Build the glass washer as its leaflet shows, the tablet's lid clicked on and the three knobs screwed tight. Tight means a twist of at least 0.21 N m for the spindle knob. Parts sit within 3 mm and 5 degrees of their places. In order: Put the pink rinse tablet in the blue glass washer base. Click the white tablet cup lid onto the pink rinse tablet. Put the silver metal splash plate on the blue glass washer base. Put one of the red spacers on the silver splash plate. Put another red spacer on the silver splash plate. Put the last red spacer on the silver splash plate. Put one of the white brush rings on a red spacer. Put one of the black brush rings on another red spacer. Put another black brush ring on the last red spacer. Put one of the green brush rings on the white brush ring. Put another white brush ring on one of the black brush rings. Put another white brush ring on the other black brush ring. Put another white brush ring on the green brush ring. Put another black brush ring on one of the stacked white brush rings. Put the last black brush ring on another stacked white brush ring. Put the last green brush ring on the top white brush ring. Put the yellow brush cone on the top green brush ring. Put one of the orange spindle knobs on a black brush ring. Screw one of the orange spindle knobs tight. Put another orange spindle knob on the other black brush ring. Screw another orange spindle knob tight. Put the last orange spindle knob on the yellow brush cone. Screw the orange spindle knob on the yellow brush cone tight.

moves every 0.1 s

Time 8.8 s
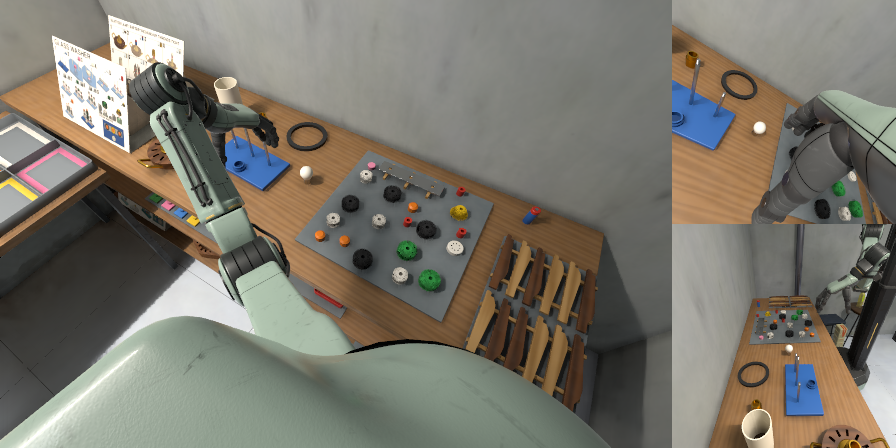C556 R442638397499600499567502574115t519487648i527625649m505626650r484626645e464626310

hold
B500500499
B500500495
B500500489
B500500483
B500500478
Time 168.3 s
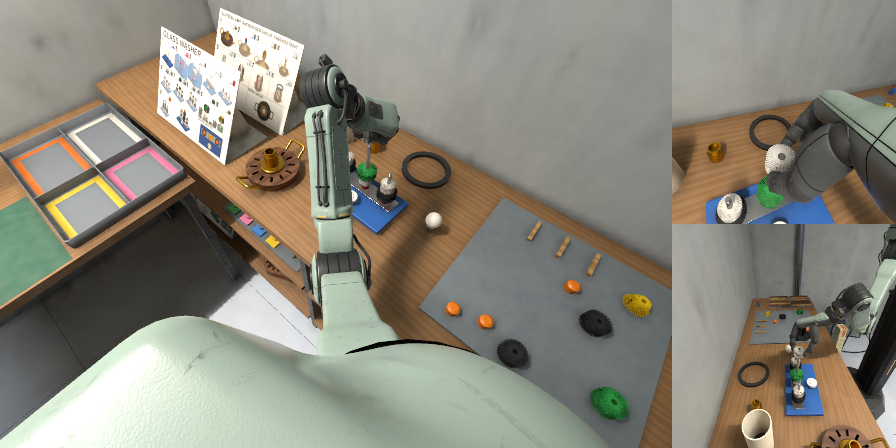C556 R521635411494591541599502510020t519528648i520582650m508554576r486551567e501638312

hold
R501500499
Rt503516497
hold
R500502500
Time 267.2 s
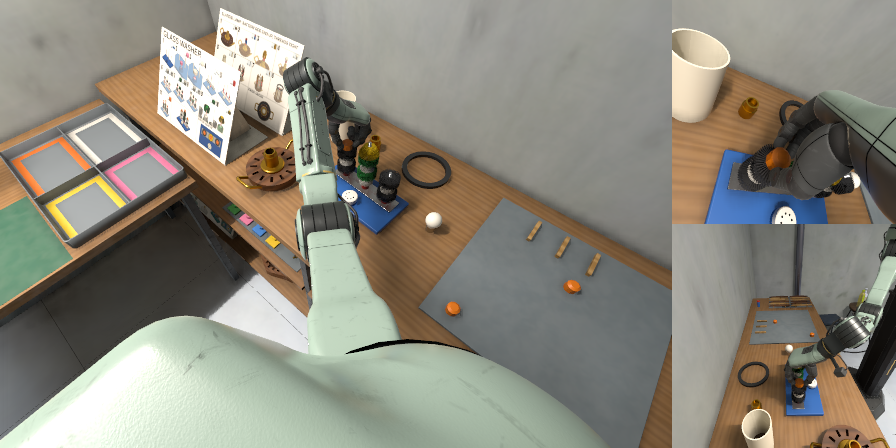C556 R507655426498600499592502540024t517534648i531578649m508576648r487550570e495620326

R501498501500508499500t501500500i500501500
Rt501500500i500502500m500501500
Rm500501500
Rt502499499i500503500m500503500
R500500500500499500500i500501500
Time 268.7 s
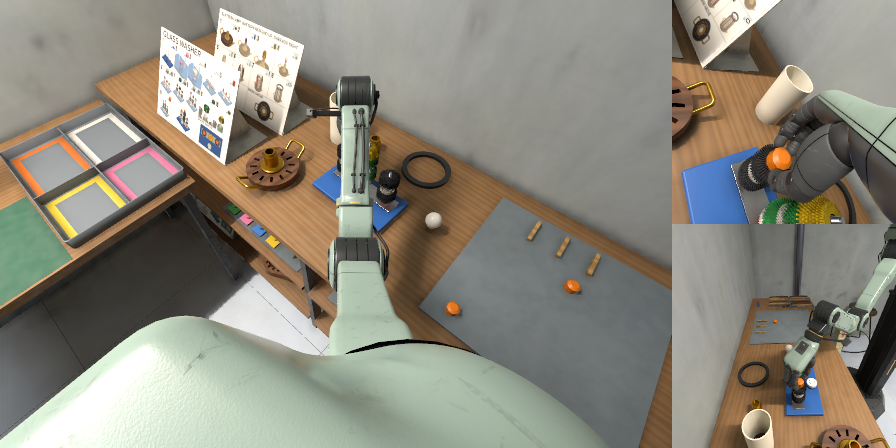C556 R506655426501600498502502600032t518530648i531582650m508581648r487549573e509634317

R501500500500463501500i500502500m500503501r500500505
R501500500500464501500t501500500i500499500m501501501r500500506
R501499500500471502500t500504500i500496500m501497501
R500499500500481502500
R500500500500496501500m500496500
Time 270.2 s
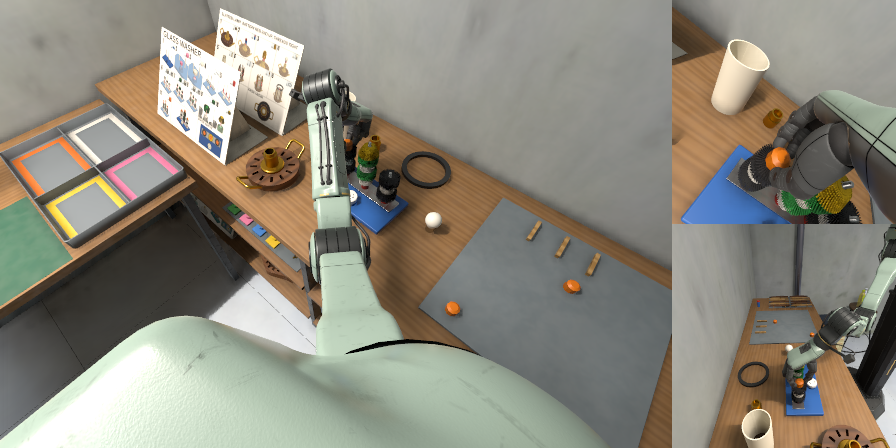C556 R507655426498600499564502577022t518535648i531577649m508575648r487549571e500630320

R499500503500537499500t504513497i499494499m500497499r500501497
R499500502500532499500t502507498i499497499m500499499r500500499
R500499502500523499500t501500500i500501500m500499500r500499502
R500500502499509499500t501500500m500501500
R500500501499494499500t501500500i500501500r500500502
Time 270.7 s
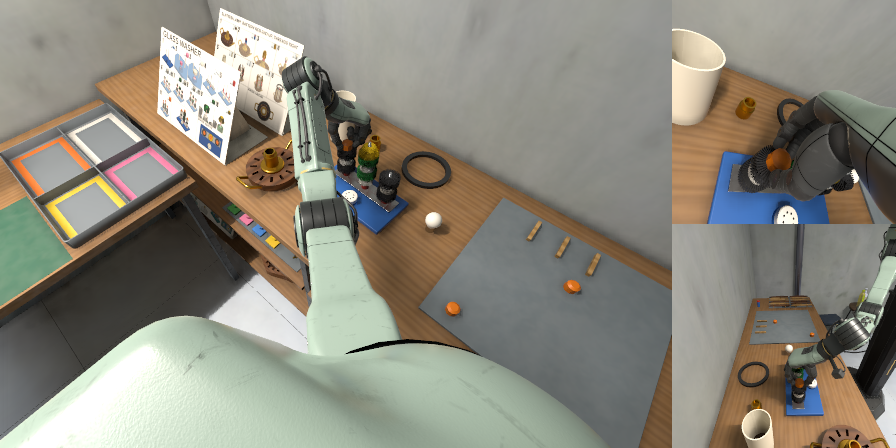C556 R507655426499600499592502540026t516532648i531578650m508576649r487549571e494618327

R500500500500480500500t502500500i500502500m500501500
R500500500500470500500t501499500i500502500m500501500
R500500500500464500500t501497500i500504500m500504500
R501500500500462501500i500503500
R501501500500462501500m500503500
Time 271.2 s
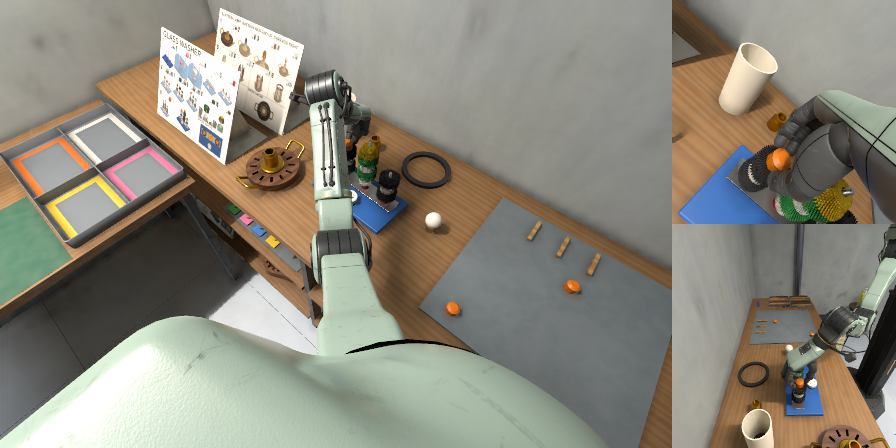C556 R507655426500600498551502586033t518529648i531582650m508581649r487549571e501631319

R501500499501463501500i500501500m500502500r500499504
R501500499501463501500t501500500i500501500m500502500r500499506
R501500500500463501500m500502501r500499506
R501499500500463501500i500501500r500500504
R501499500500463501500r500500503
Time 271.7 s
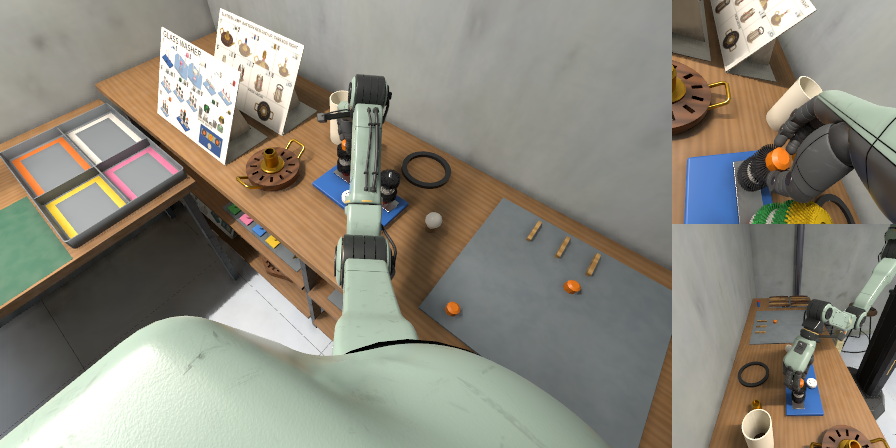C556 R506655426502600499481501598035t519529648i531583650m508584650r487548578e512633318

R501500500499467501500t501502500i500498500m500498500
R500500500499475501500t500504500i500496500m500495500
R500500500500487501500
R500500500500502501500t500503500i500497500
R500500500500516501500t500503500i499499500
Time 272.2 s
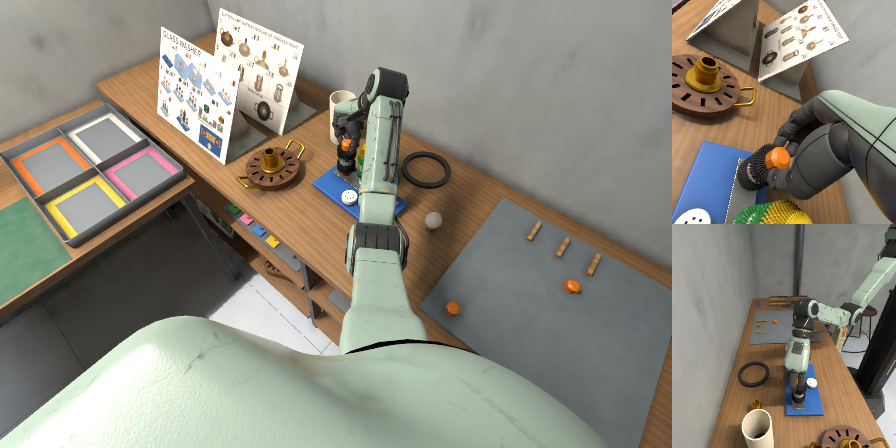C556 R506655426501600499455502589028t519532648i531579650m508579650r487548580e517628321

R499500500500527501500t502516496i498493498m500493497r500500498
R499500500500534500500t504528491i498486496m500487495r500500496
R498500500500537500500
R498499500500538499500t504525492r500500496
R498499500500538499500t504521494i498490497m499492497r500500497
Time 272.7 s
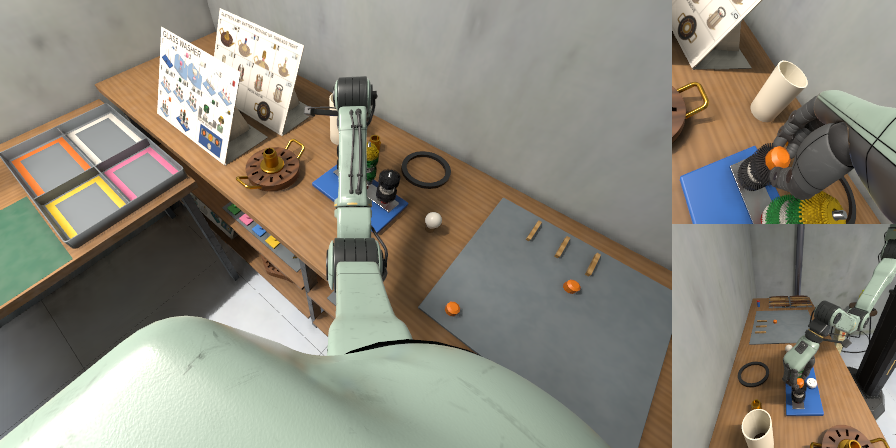C556 R507655426499600498517502599022t518535648i531578649m508575648r487548575e508634317

R498499501500538499500t504517495i498491498m499494498r500500497
R498499501500538499500t505514497i499493499m499495499r500501497
R499499502500538499500t505511497i499495499m500497499r500501497
R499499502500538499500t504509498i499496499m500498499r500501497
R499499502500536499500t503506499i500497499m500499500
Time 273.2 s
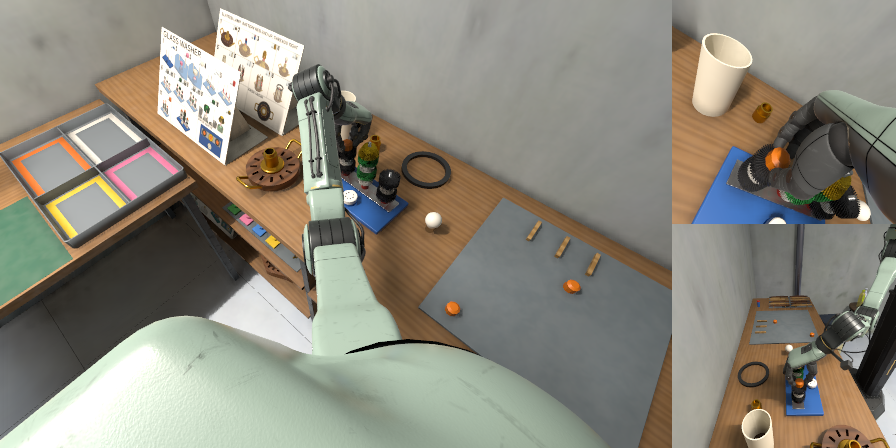C556 R507655426498600499582502557024t518534648i530578650m508576649r487550570e498626322

R499499502500528499500t501503500i500499500r500500501
R500499501500518499500t500501500i500501500m500500501
R500500501500503500500t501500500i500501500m500501500
R500500501500489500500i500501500
R501500500500476500500t501500499i500502500m500501499
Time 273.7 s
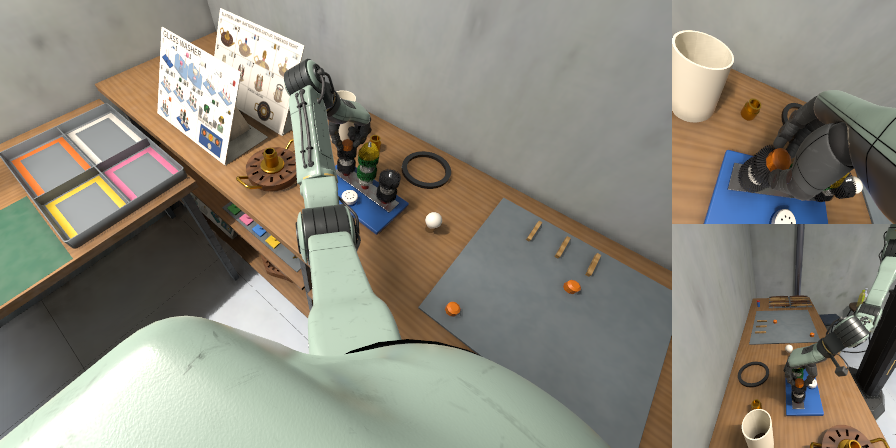C556 R507655426498600499589502546027t517532649i531579650m507577650r487549571e495621325

R501500500500467500500t501498499i500504500m500503499
R501500500500463500500t500496499i500504500m500505499
R501500500500462500500t500496500m500504500
R501500499500462500500t500498500r500499501
R500500499500462501500t501500501m500501501r500499505
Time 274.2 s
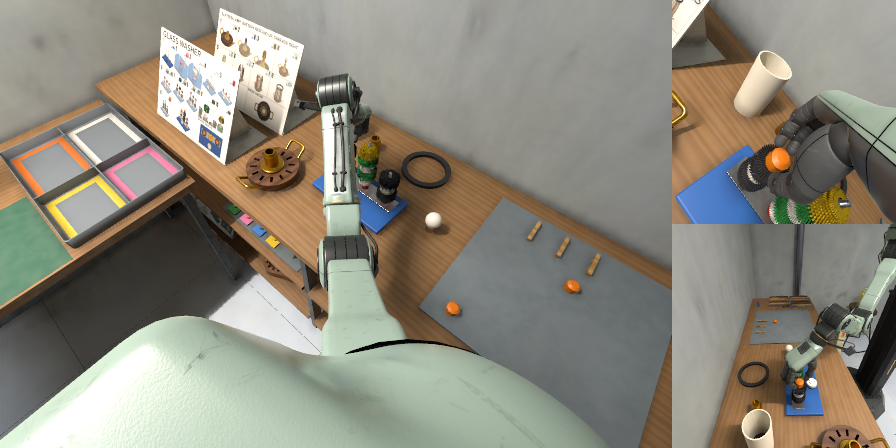C556 R507655426500600498539501592035t517528648i531583650m507582649r487549571e504633318

R500500500500463501500m501501501r500499506
R501500500500463501500t502501501m501501501r500500506
R501500501500463501500
R501500501500463501500r500500503
R501499500500470501500t500504500i500496500m500496500
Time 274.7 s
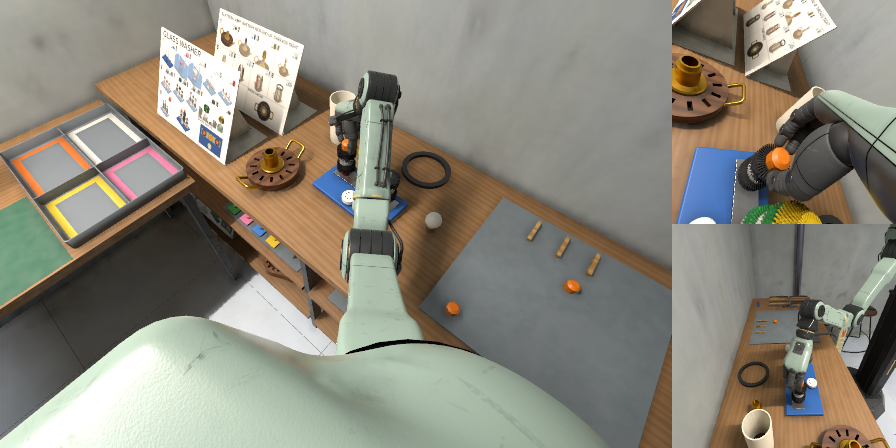C556 R506655426502600499469502595035t519529649i531583650m508583650r487548579e515631319

R501499500500479502500t500505500i500495500m500495500r500500501
R500500500500493501500t500505500
R500500500500507501500t501507499m500497499r500500499
R499500499499521501500t501516496i499494498m499494497r500500497
R499501499499531500500t503521493i499491497m499492496r500500496
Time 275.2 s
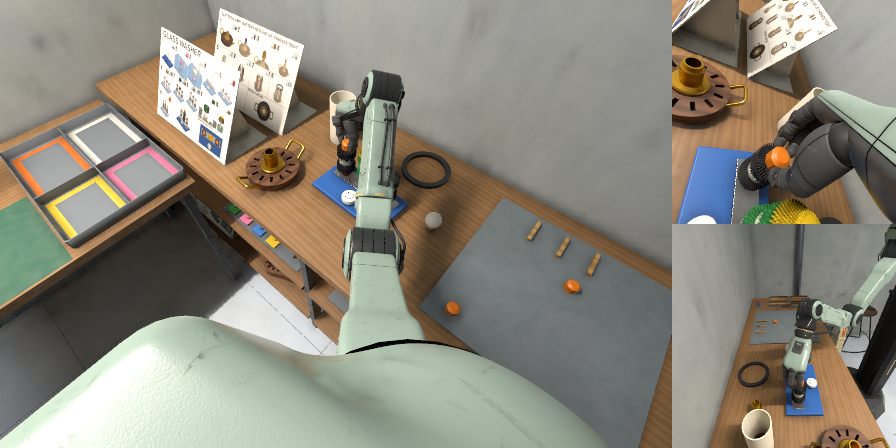C556 R506655426500600498473502596024t518535648i531579650m508577649r487548578e515630320

R498500500500536499500t503515496i499493498m500494498
R498499500500537499500i499492499r500500496
R498499501500537500500t504513497i499492498
R498499501500538499500t504512497i499493498r500500497
R498500501500539499500t504510498i499496499m500497500r500501497
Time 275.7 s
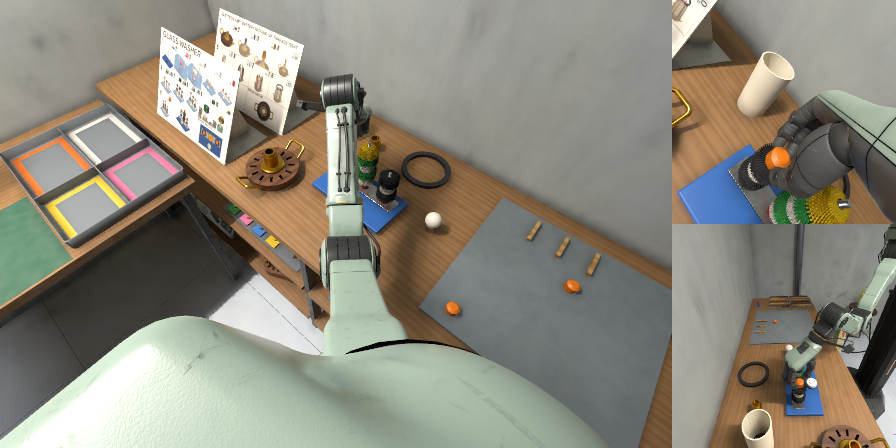C556 R507655426499600498536502593023t518535648i531578650m508576649r487548573e505633318

R498500501500538499500t504507499i499497499m500498500r500501497
R499500502500538499500t504506499i499498500m500499500r500501497
R499500502500538499500t503505499m500500499r500501498
R499499502500533499500t502503500i500499500m499500500
R499500502500525499500t500501500i501500500m500500501r500500501
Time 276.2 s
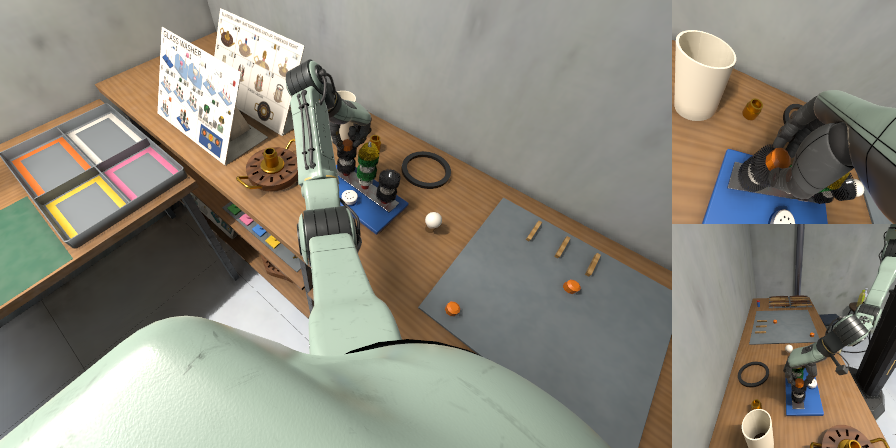C556 R507655426498600499590502544025t518533649i531578650m508577649r487550569e496622325

R499500502500515499500t501500500i500501500
R500499501500506499500t501500500m501500500
Rt501500500i500502500m500501500
Rt501500500i500502500m500501499
Rt501496499i500505500m500505499
Ri500503500
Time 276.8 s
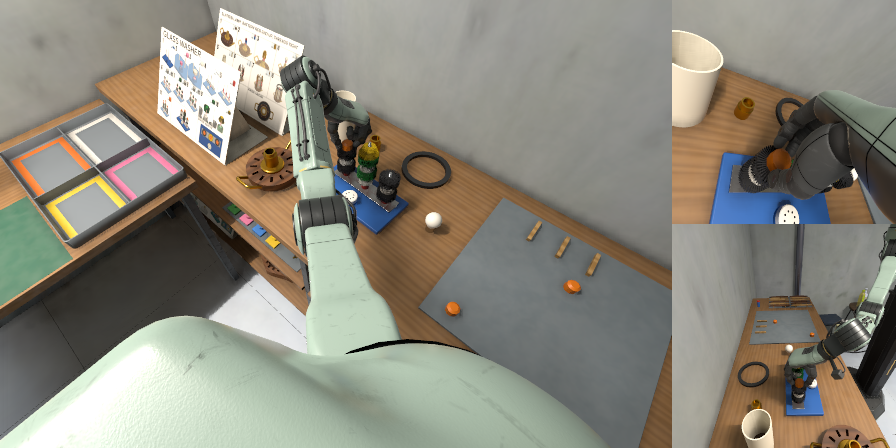C556 R507655426499600500593501536030t518531649i531581650m508580649r487550571e494618328

Rr500499501
Rt501499500r500499505
R500500499499495500500i500501500m500501501r500499506
R500500499499488500500r500500506
R501500499500478500500r500500504
